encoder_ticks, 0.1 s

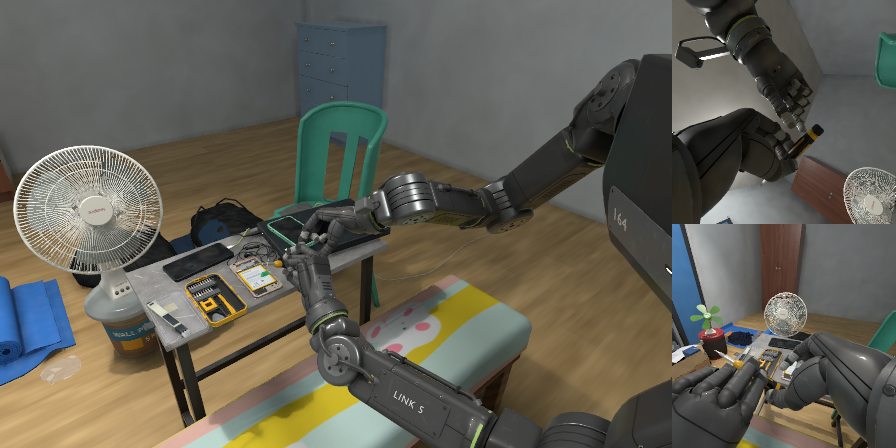R joints 17 33 -32 123 -7 -79 99, 539 -178 196, 53 34 -77, 67 -73 14, 19, tips 13 17 105, 13 61 105, 5 37 62, -9 34 55, -18 33 50. L joints 21 -6 -32 68 -37 32 15, 566 -146 189, 80 -58 -18, 17 51 -84, 10, tips 12 -27 104, 20 -50 106, 5 -49 105, -9 -35 47, -18 -35 43. Torso joints 621. Camera 416 414 602, 11 -86 -50, -99 -12 0
2241,2423,1680,3445,1971,1148,3177,19,13,17,105,13,61,105,5,37,62,-9,34,55,-18,33,50,2283,1981,1683,2819,1623,2416,2217,10,12,-27,104,20,-50,106,5,-49,105,-9,-35,47,-18,-35,43,621

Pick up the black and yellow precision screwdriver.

2242,2423,1679,3445,1971,1148,3177,21,13,14,105,13,66,107,5,37,67,-9,34,55,-18,33,49,2283,1981,1683,2819,1623,2416,2217,0,14,-39,101,19,-44,103,5,-44,102,-9,-35,47,-18,-35,43,621
